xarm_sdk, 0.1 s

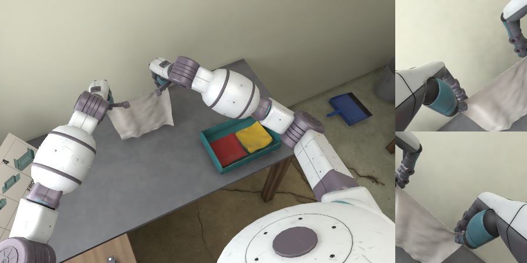R 889 -117 1046, 19 1 -98, 98 6 19, 0, tips 21 47 154, 31 64 155, 5 63 155. L 910 96 1046, 19 -5 -98, -95 24 -20, 0, tips 22 -49 154, 31 -65 156, 6 -62 154. Base. Camera 112 144 2007, 46 -24 -85, -51 -86 -4
right.set_servo_cartesian([888.6, -116.9, 1045.7, 168.9, 0.1, 93.5])
right.set_gripper_position(0)
right.move_thumb(20.9, 47.0, 154.3)
right.move_index(30.7, 64.1, 155.4)
right.move_middle(5.3, 63.1, 155.0)
left.set_servo_cartesian([909.6, 95.7, 1046.2, -168.7, 0.2, -104.3])
left.set_gripper_position(0)
left.move_thumb(22.2, -48.6, 154.1)
left.move_index(31.1, -64.7, 155.6)
left.move_middle(6.0, -61.5, 154.2)
base.move(0.0, 0.0, 0.0)

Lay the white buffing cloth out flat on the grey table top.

right.set_servo_cartesian([878.9, -116.4, 1036.7, 167.9, 0.2, 93.4])
right.move_thumb(21.3, 56.3, 151.5)
right.move_index(29.9, 57.2, 153.4)
right.move_middle(5.5, 61.3, 154.2)
left.set_servo_cartesian([899.9, 96.1, 1037.2, -167.9, 0.3, -104.3])
left.move_thumb(22.7, -62.0, 149.8)
left.move_index(29.8, -54.1, 151.6)
left.move_middle(6.5, -59.8, 152.4)
